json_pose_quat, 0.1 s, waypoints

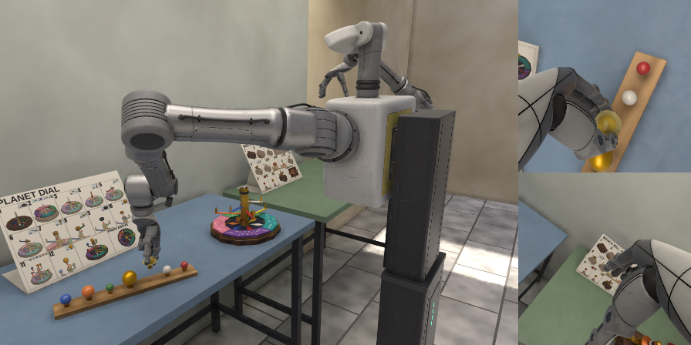R 409 -524 522, 0 0 -100, 100 0 0, 104, tips 9 -10 133, 25 112 135, 7 113 135, -11 113 131. L 533 426 80, -28 40 -87, -56 67 49, 23, tips 16 -32 133, 25 -71 135, 7 -71 134, -11 -44 64. Base. Camera -329 1010 611, 58 -77 -26, -80 -60 -1
{"right": {"position": [0.409, -0.524, 0.522], "rotation": [0.001, -0.707, -0.707, 0.001], "gripper": 0.104, "thumb": [0.009, -0.010, 0.133], "index": [0.025, 0.112, 0.135], "middle": [0.007, 0.113, 0.135], "ring": [-0.011, 0.113, 0.131]}, "left": {"position": [0.533, 0.426, 0.080], "rotation": [0.066, 0.324, -0.911, -0.245], "gripper": 0.023, "thumb": [0.016, -0.032, 0.133], "index": [0.025, -0.071, 0.135], "middle": [0.007, -0.071, 0.134], "ring": [-0.011, -0.044, 0.064]}, "base": [0.000, 0.000, 0.000]}

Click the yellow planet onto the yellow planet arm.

{"right": {"position": [0.409, -0.525, 0.522], "rotation": [0.001, -0.707, -0.707, 0.000]}, "left": {"position": [0.533, 0.412, 0.107], "rotation": [0.067, 0.316, -0.914, -0.246], "gripper": 0.008, "thumb": [0.016, -0.038, 0.132], "index": [0.025, -0.069, 0.134], "middle": [0.007, -0.068, 0.134], "ring": [-0.011, -0.044, 0.063]}, "base": [0.000, -0.001, 0.000]}
